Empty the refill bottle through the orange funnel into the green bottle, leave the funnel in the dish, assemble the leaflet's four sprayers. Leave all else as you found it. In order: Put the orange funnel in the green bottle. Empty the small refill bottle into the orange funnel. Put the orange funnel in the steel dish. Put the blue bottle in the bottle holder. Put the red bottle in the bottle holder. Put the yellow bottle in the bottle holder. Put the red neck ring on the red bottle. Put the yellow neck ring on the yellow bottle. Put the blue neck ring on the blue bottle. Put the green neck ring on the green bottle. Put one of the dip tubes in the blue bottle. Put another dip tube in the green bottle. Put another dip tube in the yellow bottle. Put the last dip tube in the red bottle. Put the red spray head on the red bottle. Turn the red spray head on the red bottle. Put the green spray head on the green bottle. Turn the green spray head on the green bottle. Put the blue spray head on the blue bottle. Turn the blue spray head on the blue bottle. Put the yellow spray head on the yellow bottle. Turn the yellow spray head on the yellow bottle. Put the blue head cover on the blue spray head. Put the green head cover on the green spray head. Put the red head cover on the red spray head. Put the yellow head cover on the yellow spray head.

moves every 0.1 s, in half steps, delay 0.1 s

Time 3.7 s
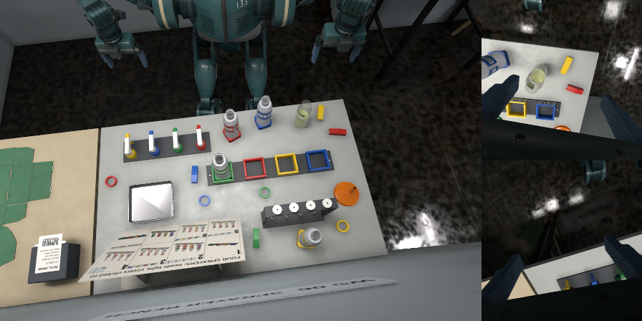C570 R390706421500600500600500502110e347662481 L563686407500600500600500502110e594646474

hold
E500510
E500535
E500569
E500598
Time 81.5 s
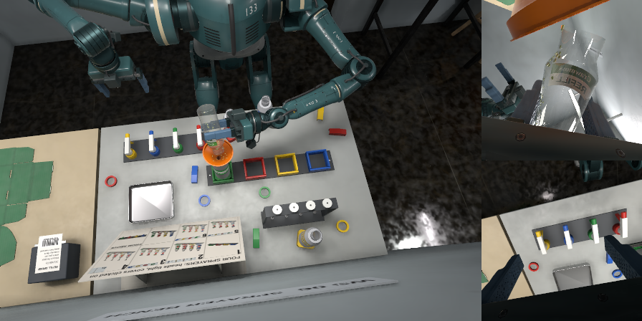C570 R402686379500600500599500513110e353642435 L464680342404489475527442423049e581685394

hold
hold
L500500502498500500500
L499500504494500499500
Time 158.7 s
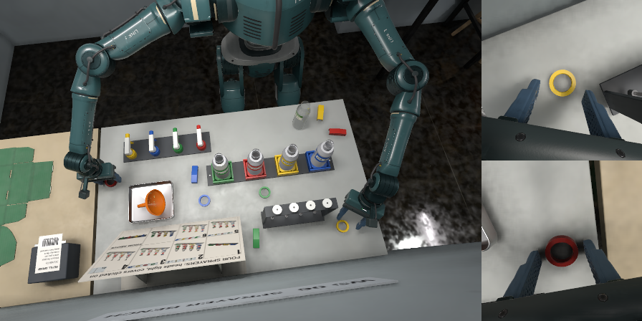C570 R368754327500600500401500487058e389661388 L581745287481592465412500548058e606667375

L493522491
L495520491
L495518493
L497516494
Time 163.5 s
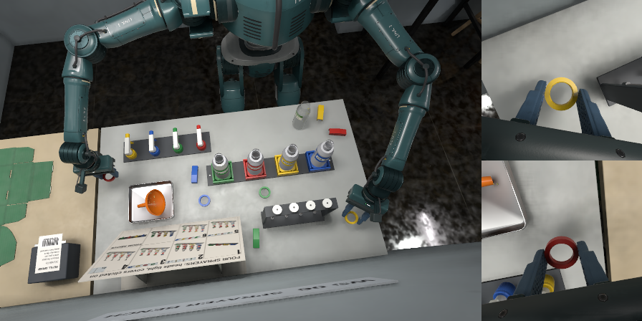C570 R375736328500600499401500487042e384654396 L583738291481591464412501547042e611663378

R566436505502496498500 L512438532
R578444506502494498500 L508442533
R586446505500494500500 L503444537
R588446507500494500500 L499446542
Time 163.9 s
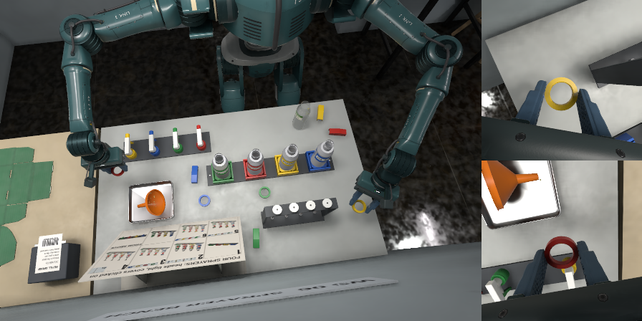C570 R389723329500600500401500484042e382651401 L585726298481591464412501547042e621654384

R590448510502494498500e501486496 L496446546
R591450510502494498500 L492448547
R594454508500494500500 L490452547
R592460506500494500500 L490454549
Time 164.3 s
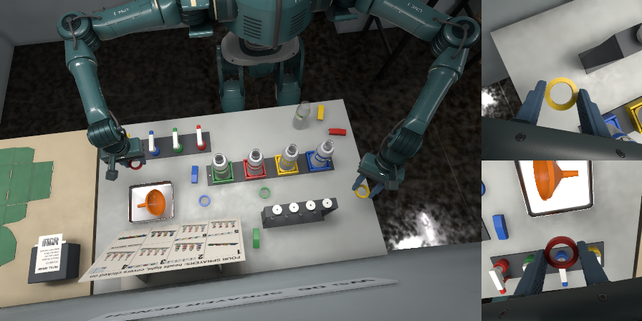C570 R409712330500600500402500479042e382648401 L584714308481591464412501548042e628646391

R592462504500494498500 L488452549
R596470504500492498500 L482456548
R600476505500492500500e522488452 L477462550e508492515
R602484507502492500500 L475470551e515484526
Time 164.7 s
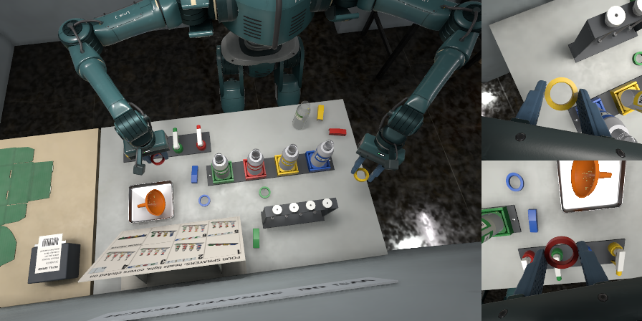C570 R429704332500600499403500474042e385648394 L580705318481591464412501547042e633641398

R604490509500492500500 L473476553
R605494512500492498500 L469484554
R606492510500492498500e542490441 L467488552
R604494509500492498500 L470492545
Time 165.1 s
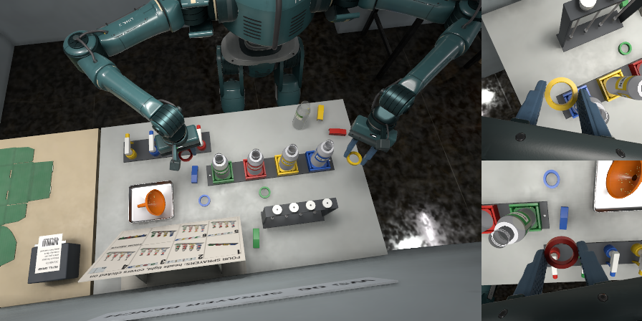C570 R451702334500600500405500469042e391646383 L574700330481591464412501547042e636639403

R600494509500492500500 L477494537e503492508
R600496509500494500500 L485494526
R596498508500494500500 L490496517
R590500510 L495498507
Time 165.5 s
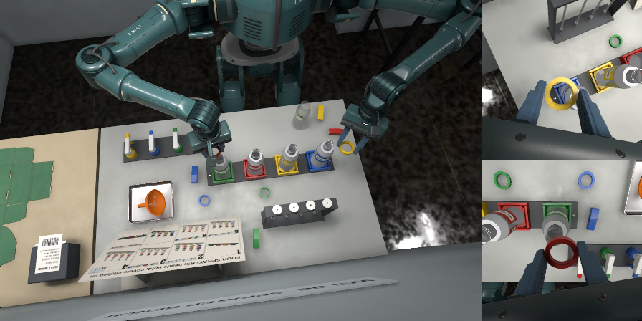C570 R472701335500600500407500464042e403644369 L570699337481591464412501548042e637638405

R580502508500496498500
R570506507
R564508506
R558508505e548496474
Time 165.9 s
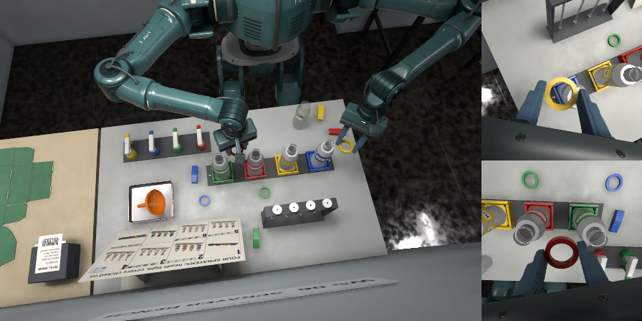C570 R489702337500600500408500462042e415644360 L570698337481592464412500548042e637638405

R554508507
R546508506
R538508505
R526504501
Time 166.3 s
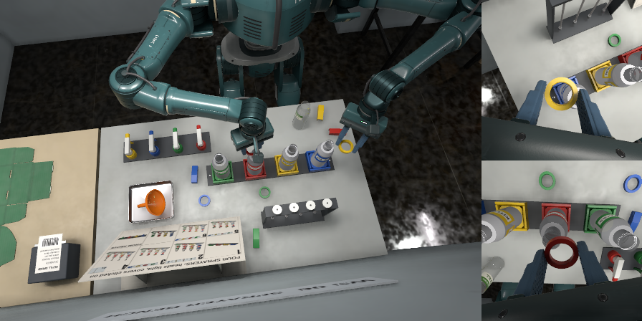C570 R499703338500600500408500462042e425644355 L570698337481592464412500548042e637637405

R516502500
R508500501
hold
hold
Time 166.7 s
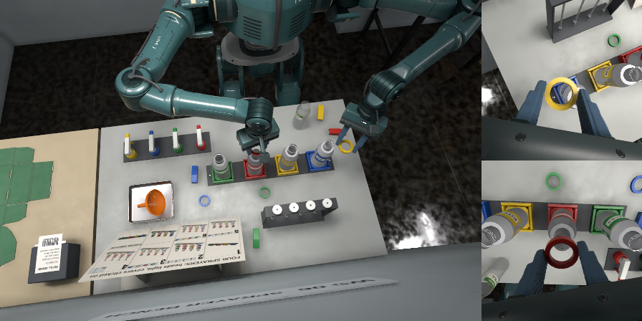C570 R503704339500600500408500462042e429645354 L570698337481592464412500548042e637637405

R500500500
R500502500
R500504498
R498508498
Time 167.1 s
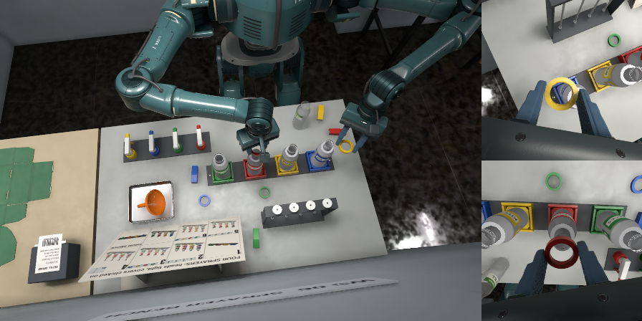C570 R503704339500600500408500462042e429645354 L570698337481592464412500548042e637637405

R498510498
R498510498
R498510498
R498512498
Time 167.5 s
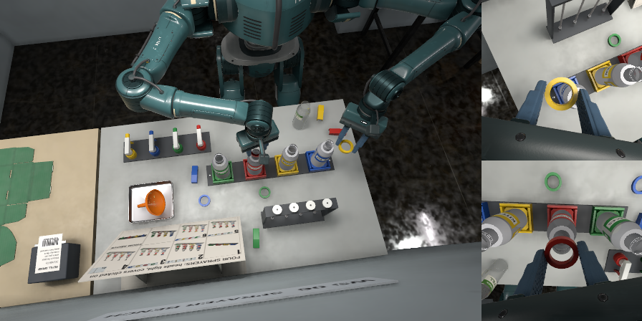C570 R502706338500600500408500462042e429646353 L570698337481592464412500548042e637637405

R498514500
R500512500
R500512500
R500512500
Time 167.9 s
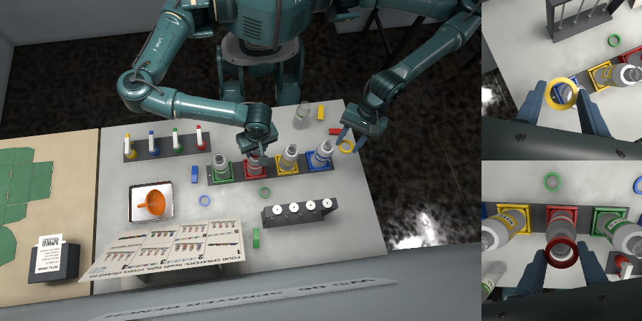C570 R502709338500600500408500462042e428647354 L570698337481592464412500548042e637637405

R498510500
R498510500
R500510500
R500510500
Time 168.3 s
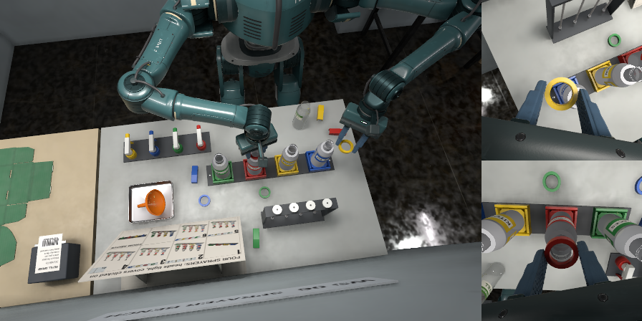C570 R502711338500600500408500462042e428648354 L570698337481592464412500548042e637637405

R500510500
R500512500
R500512500
R500510498
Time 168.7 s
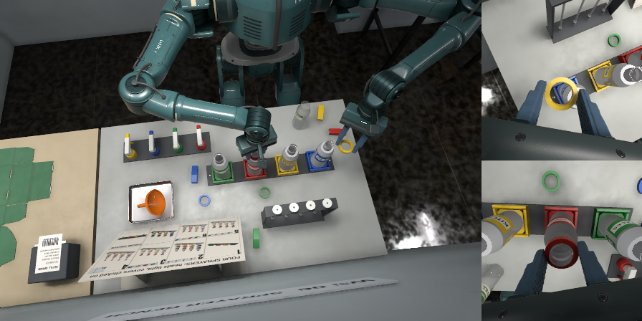C570 R502713338500600500408500462042e429649353 L570698337481592464412500548042e637637405

R500510498
R500510500
R500512500
R500512502
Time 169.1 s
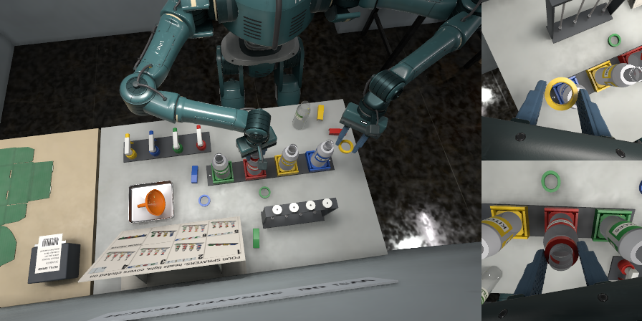C570 R502715338500600500408500462042e429650353 L570698337481592464412500548042e637637405

R500510502
R500508500
R500506498
R500506500
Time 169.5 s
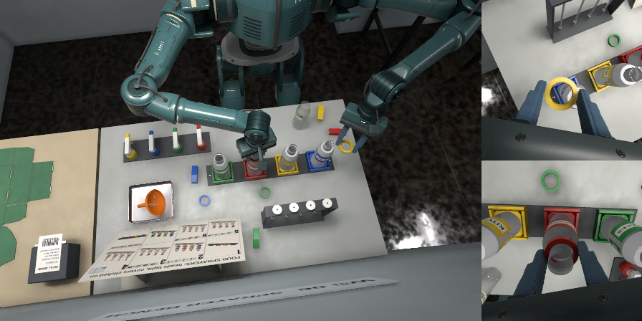C570 R502717338500600500408500462042e429651353 L570698337481592464412500548042e637637405

R500500500
hold
hold
hold
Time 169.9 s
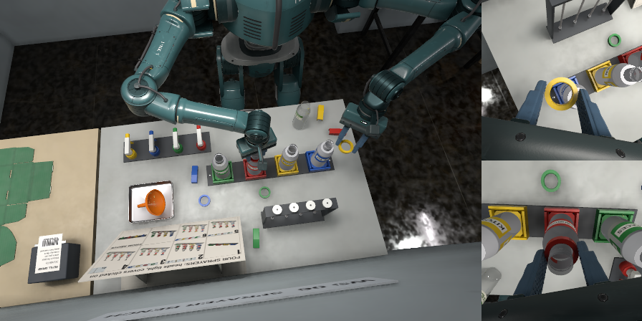C570 R502717338500600500408500462042e429651353 L570698337481592464412500548042e637637405

hold
hold
R500500500500500500515
hold
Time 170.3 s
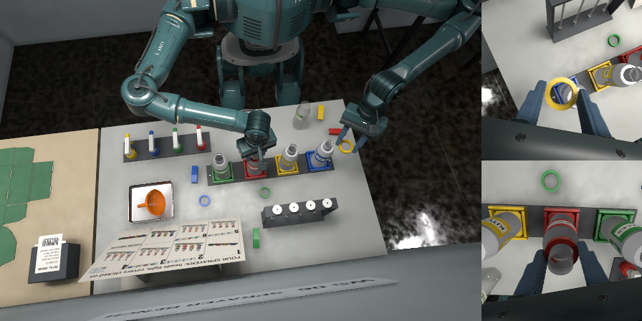C570 R502717338500600500408500462042e429651353 L570698337481592464412500548042e637637405

hold
hold
hold
hold
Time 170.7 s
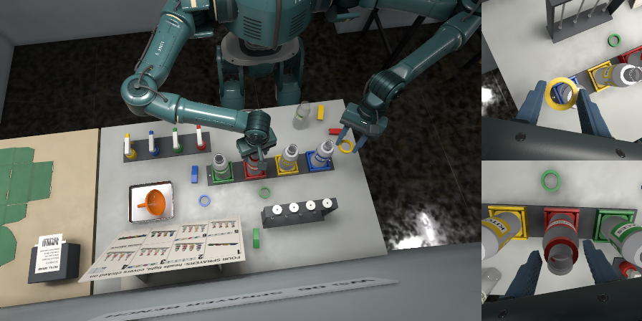C570 R502717338500600500408500462057e429651353 L570698337481592464412500548042e637637405

R500494500
R500486500
R500474500
R500466500
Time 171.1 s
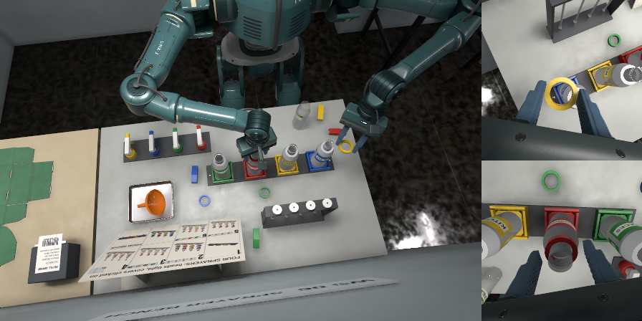C570 R502715338500600500408500462057e429651353 L570698337481592464412500548042e637637405

R496456498
R493452493500502500500
R484458486500504502500 L496500501
R473468474500508500500 L492500501
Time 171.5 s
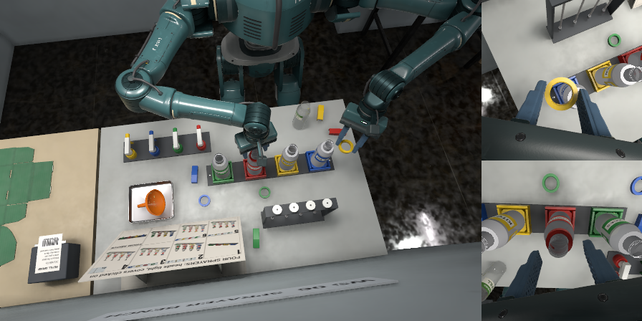C570 R501706337500600500407500463057e428647354 L570698337481592464412500548042e637637405

R459480460500512500500 L483500504
R446490451500514500500 L473498505
R438496448500516500500 L463496507
R436502447500518500500 L453496508
